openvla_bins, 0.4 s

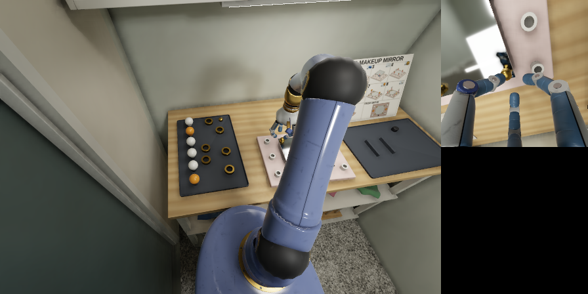R 264 -59 822, 0 60 80, -76 -52 39, 33, tips 0 -25 147, 21 12 147, -21 12 147. Base. Camera 707, 0 -60 -80

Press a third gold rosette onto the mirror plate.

126 131 136 128 128 128 58 128 128 128 128 128 128 128 128 128 128 128 128
